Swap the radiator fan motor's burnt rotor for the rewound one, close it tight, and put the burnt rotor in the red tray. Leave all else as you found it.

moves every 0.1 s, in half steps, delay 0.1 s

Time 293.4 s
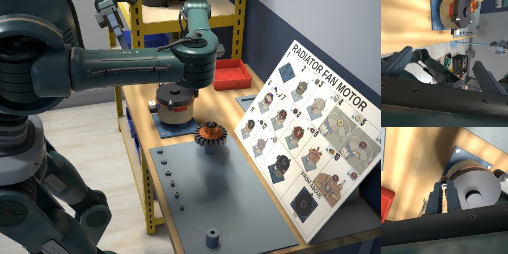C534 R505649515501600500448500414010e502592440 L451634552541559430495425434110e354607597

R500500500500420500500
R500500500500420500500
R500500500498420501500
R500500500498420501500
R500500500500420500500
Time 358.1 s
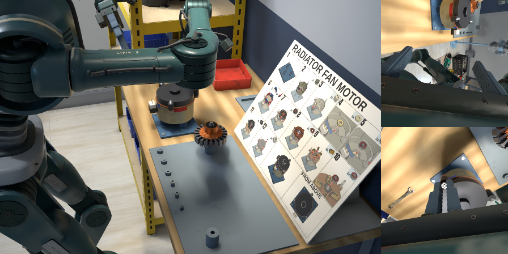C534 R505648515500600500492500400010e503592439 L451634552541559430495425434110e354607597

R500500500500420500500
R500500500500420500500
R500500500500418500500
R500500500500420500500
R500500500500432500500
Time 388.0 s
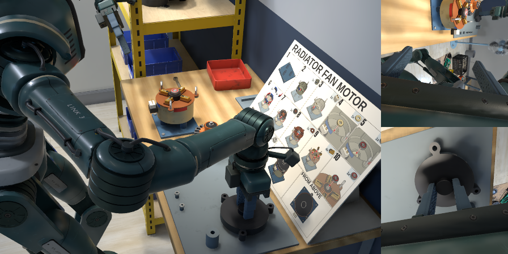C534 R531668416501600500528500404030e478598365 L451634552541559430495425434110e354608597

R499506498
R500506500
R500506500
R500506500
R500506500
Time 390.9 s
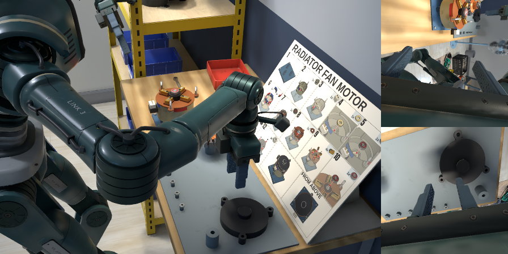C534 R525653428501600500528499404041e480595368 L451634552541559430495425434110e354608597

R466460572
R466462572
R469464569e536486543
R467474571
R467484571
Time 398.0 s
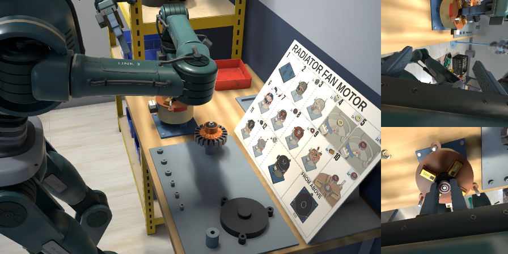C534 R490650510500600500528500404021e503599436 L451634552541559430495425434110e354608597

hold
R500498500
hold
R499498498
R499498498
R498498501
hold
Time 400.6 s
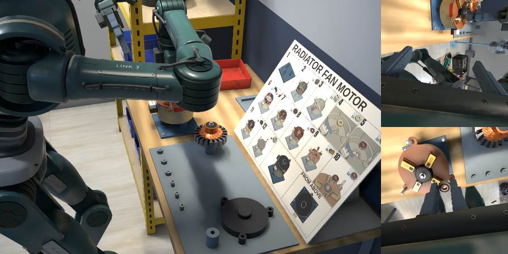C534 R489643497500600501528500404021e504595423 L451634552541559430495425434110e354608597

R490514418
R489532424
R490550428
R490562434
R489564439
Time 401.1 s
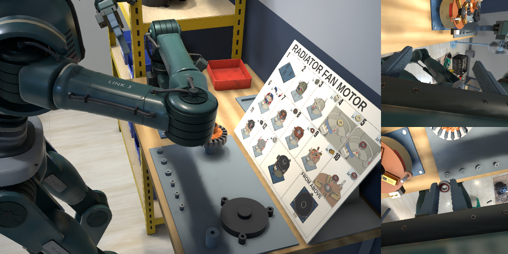C534 R487649475500600500528500404021e501599402 L451634552541559430495425434110e354608597

R490560454
R493556467e482516468
R497546484
R499536496
R500526500
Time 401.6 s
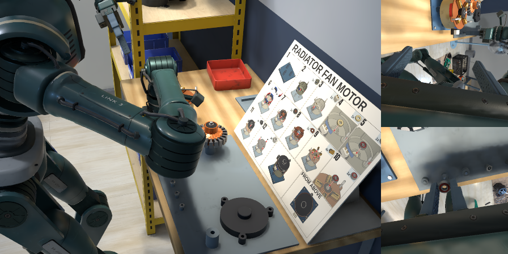C534 R485665464500600500528500404021e495605390 L451634552541559430495425434110e354608597

R500516500
R500506500
hold
hold
R500502500
R500504500
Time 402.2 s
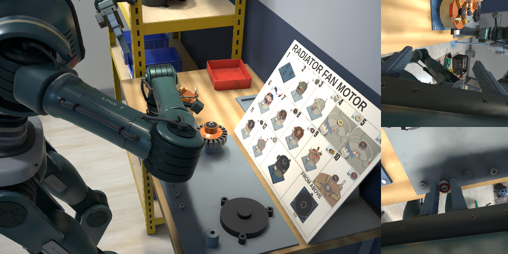C534 R484669464500600500528500404021e495607390 L451634552541559430495425434110e354608597

R500506500
R500506500
R501506502
R500506503
R500506503
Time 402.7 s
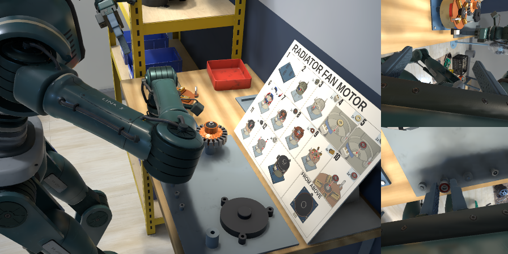C534 R485670464500600500528500404021e494607390 L451634552541559430495425434110e354608597

R498506501
R500502500
hold
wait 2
R502502499
hold
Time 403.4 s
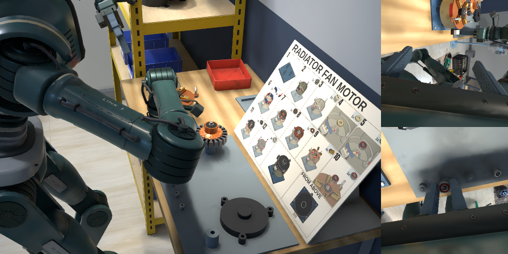C534 R485671465500600500528500404021e494608391 L451634552541559430495425434110e354608597

R500502497
R502502499
R500504500
hold
R500502500
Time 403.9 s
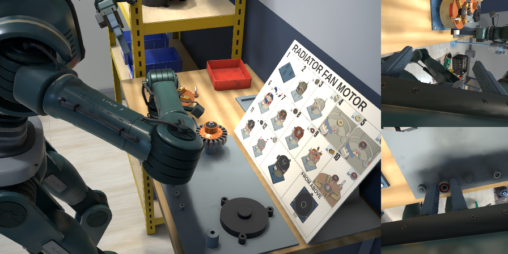C534 R485672464500600500528500404021e494608390 L451634552541559430495425434110e354608597

R500502500
R500504500
R500504500
R499504498
R499504498
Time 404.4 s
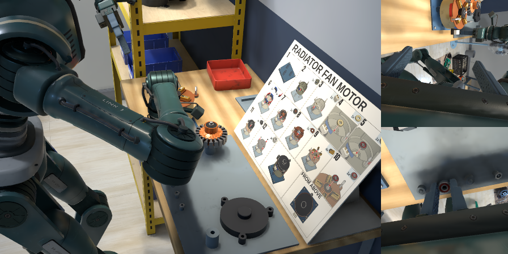C534 R485673464500600500528500404021e494608390 L451634552541559430495425434110e354608597

R500504500
R500504500
R500500500
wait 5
R500500500500500500515
R500500500500500500510
hold
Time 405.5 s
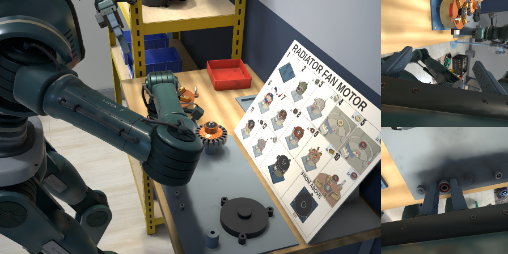C534 R485673464500600500528500404026e494609390 L451634552541559430495425434110e354608597

hold
hold
hold
R500482500
R500462500500500500504
R502442506500504500500
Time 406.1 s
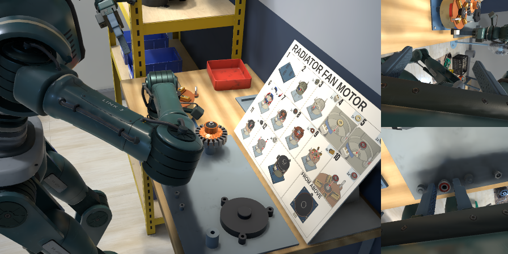C534 R485671464500600500528500404031e494608390 L451634552541559430495425434110e354608597

R503428516500508500515
R503424529500516500500
R502426537500522500513
R503428542498526501500
R503430544498526501512
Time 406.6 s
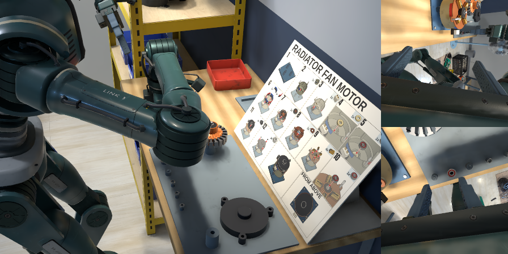C534 R485653469500600500517500401055e498601395 L451634552541559430495425434110e354608597

R502446550500528500500
R503468557500528500511
R505486566500530500500
R509498570500532500511
R510500572502532499500
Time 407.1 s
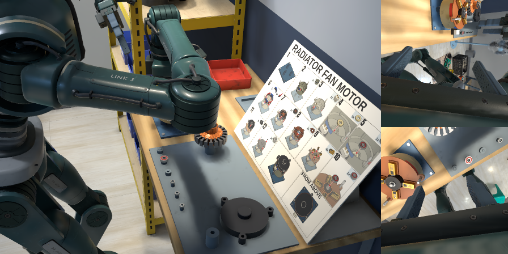C534 R486641484500600499491499400076e503596412 L451634552541559430495425434110e354608597

R513498572502530499511
R513496572502530499500
R513498567500530500508
R511504558500528500500
R508512545502524499500
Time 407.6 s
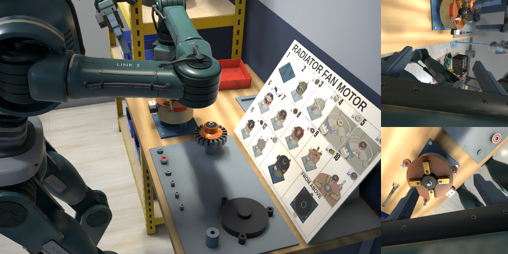C534 R489641503500600499462499407103e504595430 L451634552541559430495425434110e354608597

R504518530502514499500
R501522517
R501520507
R500514503
R500506500
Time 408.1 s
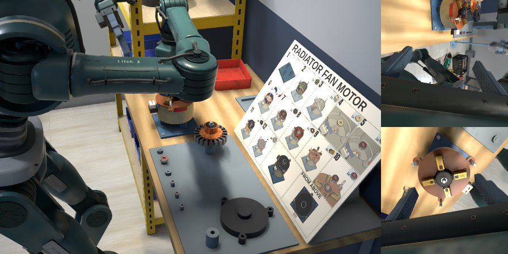C534 R490645510500600499452499412103e503597437 L451634552541559430495425434110e354608597

hold
hold
R500502500
R500506500
R500510500
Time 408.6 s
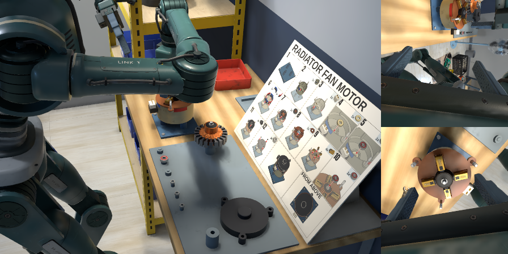C534 R490646511500600500452500412103e503597437 L451634552541559430495425434110e354608597

R500510500
R500512500
R500512500
R500512500
R499510498
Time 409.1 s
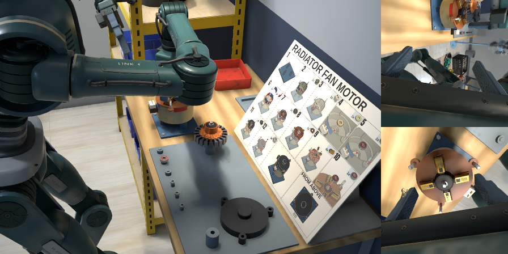C534 R490649511500600500452500412103e502599437 L451634552541559430495425434110e354608597

R499510498
R500510500
R502510499
R502508499
hold
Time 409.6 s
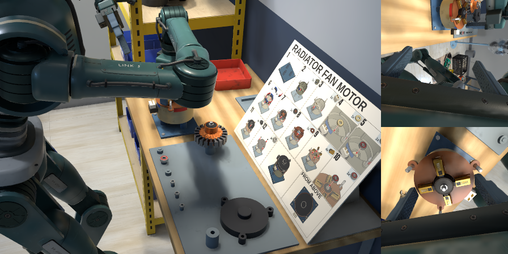C534 R490652510500600500452500412103e502600436 L451634552541559430495425434110e354608597

R500502500
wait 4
R500502500
hold
R500502500
R500502500
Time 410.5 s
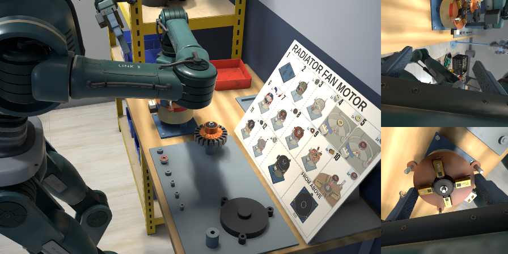C534 R490653510500600500452500412103e502601436 L451634552541559430495425434110e354608597

hold
R500502500
R500502500
R500502500
hold
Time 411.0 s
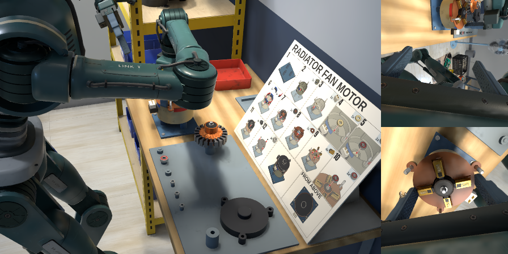C534 R490653510500600500452500412103e502601436 L451634552541559430495425434110e354608597

R500502500
hold
R500502500
R498502501
R498504501
hold
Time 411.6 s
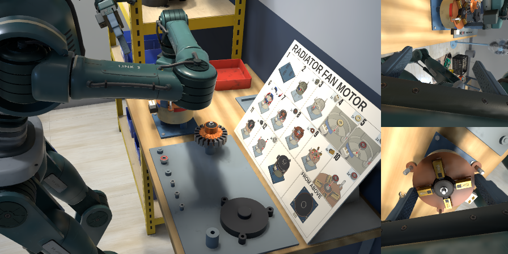C534 R490654510500600500452500412103e502601436 L451634552541559430495425434110e354608597

R500500500
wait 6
R501502502
R501504502
hold
R500506500
hold
hold
hold
hold
R500506500500500500493
hold
hold
hold
R502506499500500500493
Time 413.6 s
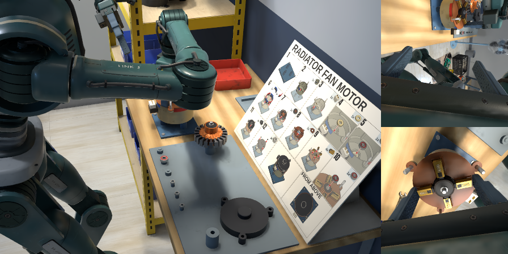C534 R490654510500600500452500412096e502601436 L451634552541559430495425434110e354608597

R502504499
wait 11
R502502499
R502500499
hold
R502498499500502500500
hold
R500496500
R500494500
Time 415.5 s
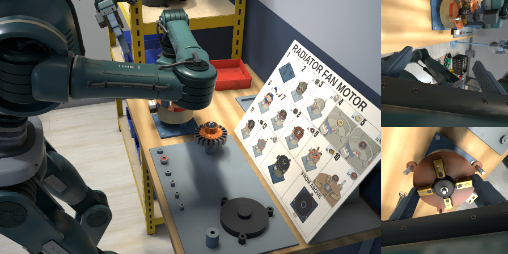C534 R490654510500600500452500412095e502601436 L451634552541559430495425434110e354608597

hold
R500496500
R502496499
R502496499
R500496500
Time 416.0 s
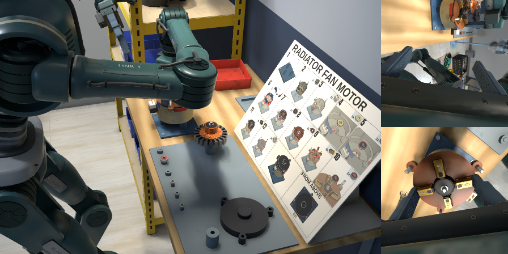C534 R490652510500600500452500412095e502601436 L451634552541559430495425434110e354608597

R500496500
hold
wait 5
R502498499
R500494500
R500492500
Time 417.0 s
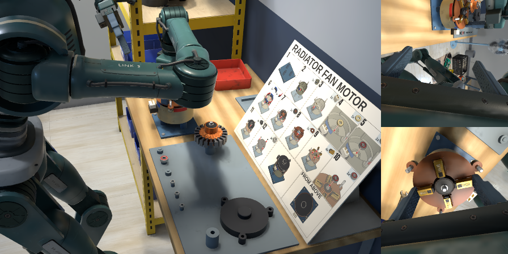C534 R490652510500600500452500412095e502600436 L451634552541559430495425434110e354608597

R499492498
R499492498
R500492497
R499492498
R500494500
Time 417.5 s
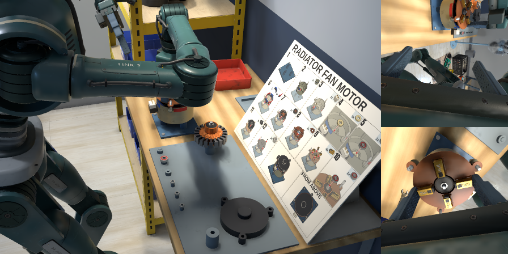C534 R490650510500600500452500412095e502599436 L451634552541559430495425434110e354608597

R500494500
R502492499
R502492499
R500494500
R500494500
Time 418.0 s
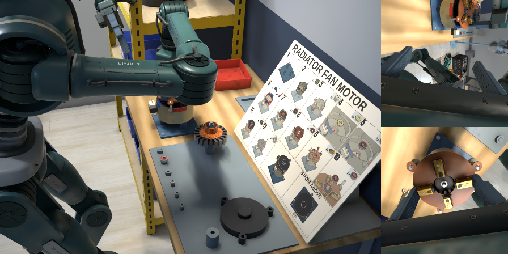C534 R490648510500600500452500412095e503599436 L451634552541559430495425434110e354608597

R501494502
R501492502
R500492500
R500492500
R499494498
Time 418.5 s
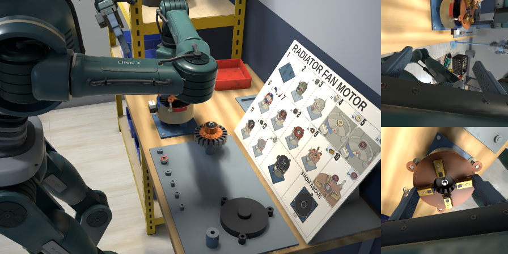C534 R490647510500600500452500412095e503598437 L451634552541559430495425434110e354608597

R500494500
R500494500
R500494500
hold
hold
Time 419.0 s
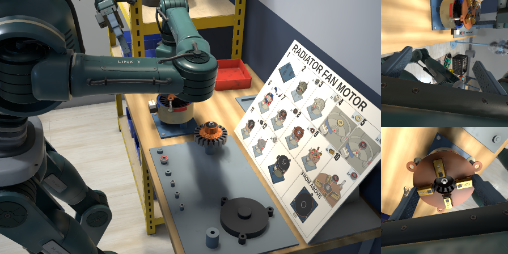C534 R490645510500600500452500412095e503597437 L451634552541559430495425434110e354608597

hold
R500488500
R502478499
R505474488
R511480473
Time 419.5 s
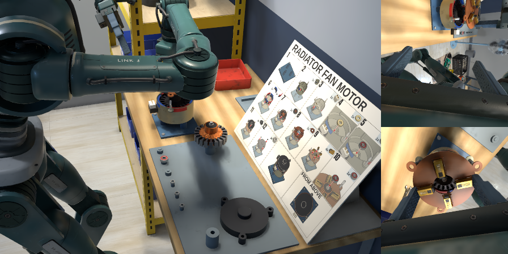C534 R490642510500600500452500412095e503596437 L451634552541559430495425434110e354608597

R517486460
R520492455
R522496451
R522498451
R525498448
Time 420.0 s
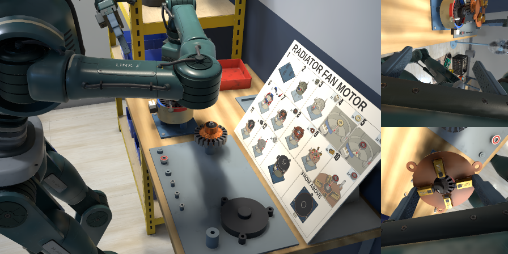C534 R495639499500600500452500412095e504594426 L451634552541559430495425434110e354608597

R526498450
R526500450
R526500450
R523500450
R522502448
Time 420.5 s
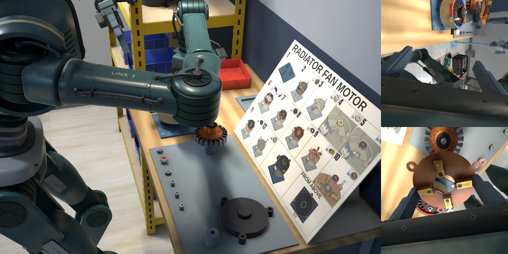C534 R502639485500600500452500412095e503594412 L451634552541559430495425434110e354608597

R522502448
R522502451
R522504451
R521508449
R519508448
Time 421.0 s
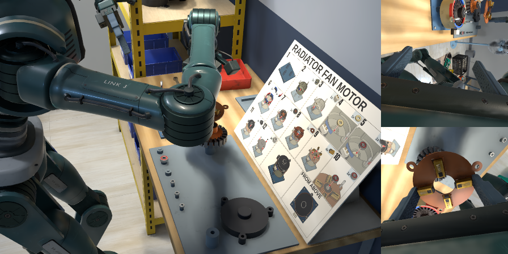C534 R508640472500600500452500412095e500595399 L451634552541559430495425434110e354608597

R519508448
R522508445
R525510446
R524510447
R519510451
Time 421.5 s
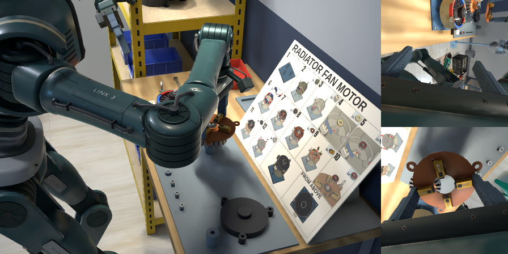C534 R515643457500600500452500412095e495595387 L451634552541559430495425434110e354608597

R515516459
R513524466
R509534477
R507540486
R504548492
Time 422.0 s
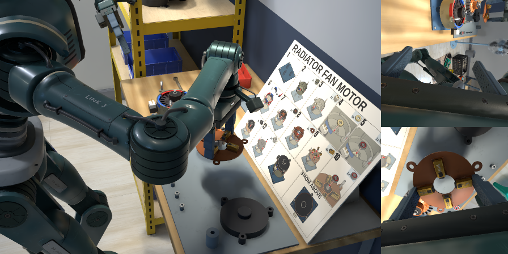C534 R518649448500600500452500412095e490597379 L451634552541559430495425434110e354608597

R502552496
R499556498
R498556501
R498550501
R499544498
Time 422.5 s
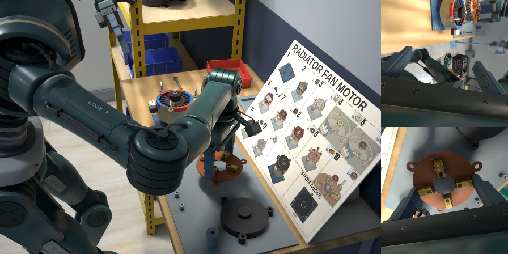C534 R518664447500600500452500412095e489602379 L451634552541559430495425434110e354608597

R499534498
R497524500
R498514501
R500510500
hold
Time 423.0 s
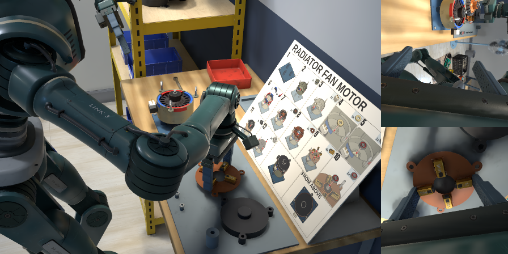C534 R518671447500600500452500412095e488605379 L451634552541559430495425434110e354608597

hold
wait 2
R501502502
R501504502
hold
R500504500
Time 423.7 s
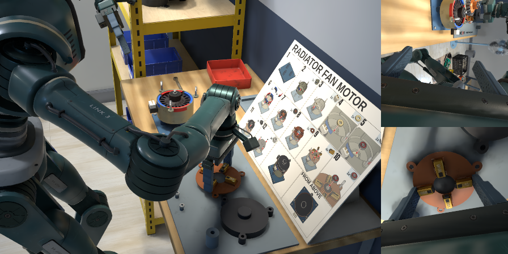C534 R518672447500600500452500412095e488606379 L451634552541559430495425434110e354608597

R498504501
R498504501
R498504501
R500504500
R500504500
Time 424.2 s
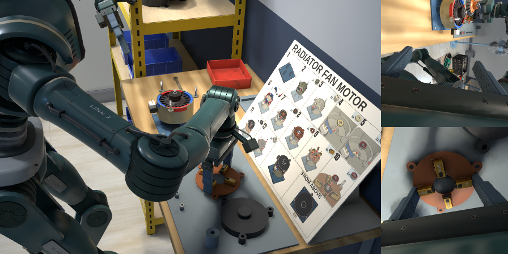C534 R518673448500600500452500412095e488606380 L451634552541559430495425434110e354608597

R501504502
R501504502
R500504500
R502504499
R502504499
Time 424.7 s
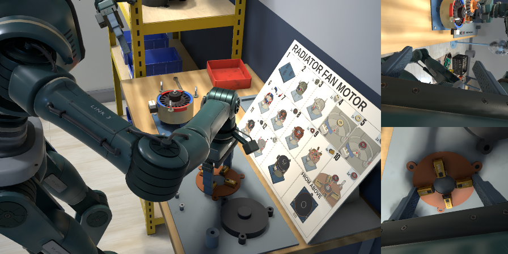C534 R518674448500600500452500412095e489607380 L451634552541559430495425434110e354608597

R502506499
R500500500
hold
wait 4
R500500500500500500514
R500500500500500500508
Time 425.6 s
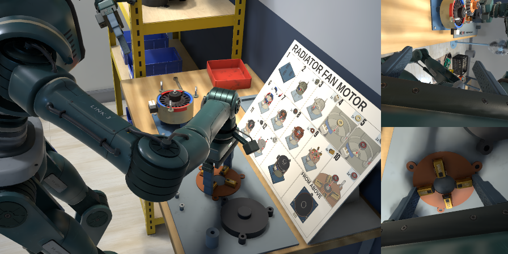C534 R518674448500600500452500412095e489607380 L451634552541559430495425434110e354608597

hold
hold
hold
hold
R499482498
R499462498
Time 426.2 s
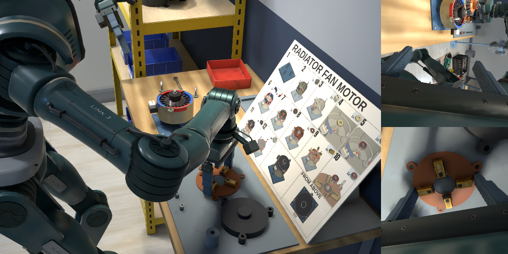C534 R518674448500600500452500412103e489607380 L451634552541559430495425434110e354608597

R497436500500496500503
R496420501500492500494
R491412505500486500500
R486416509500482500488
R484428518498478501500
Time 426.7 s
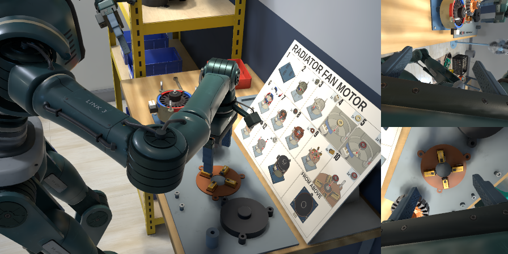C534 R517655448500600500459500409093e489601378 L451634552541559430495425434110e354608597

R484442531498478501494
R481464552501478502500
R473484568501476502493
R470494577500476500500
R468496578500478500493
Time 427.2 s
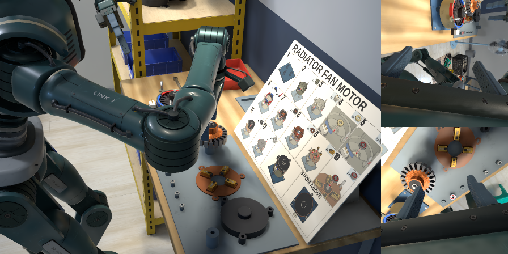C534 R511644461500600500479500402079e494597386 L451634552541559430495425434110e354608597

R465496580500478500500
R466494582500478500494e527494574
R468494583500476500500
R466494582500476500493
R468496578500478500500
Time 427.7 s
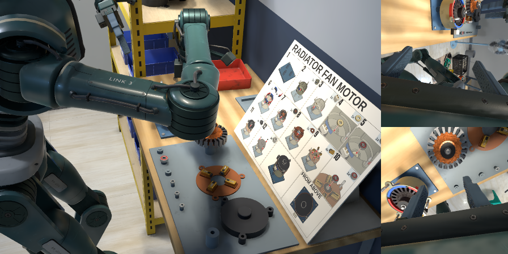C534 R502643483500600499501499400061e502597406 L451634552541559430495425434110e354607597

R468496575502478499494
R468494578503476500500
R468494581501476502494
R473500568500480500500
R479508553500482500500
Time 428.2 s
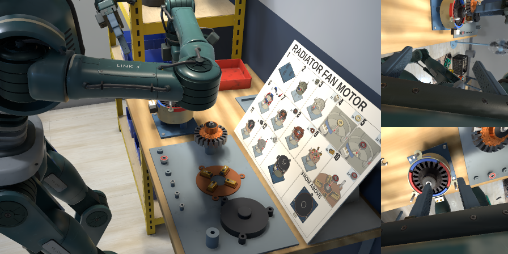C534 R493641504500600499522500402046e504596428 L451634552541559430495425434110e354608597

R488514533
R494520518
R498520507502500499500
R497514503
R498508501
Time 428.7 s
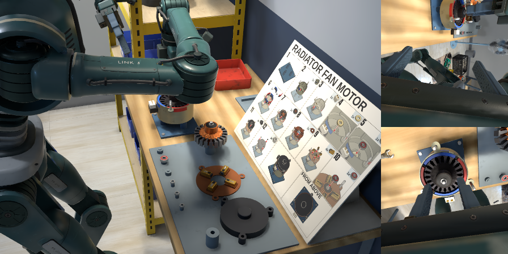C534 R491645510500600500528500404046e503598437 L451634552541559430495425434110e354608597

hold
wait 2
R500500500
R500504500
R500510500
R498512501
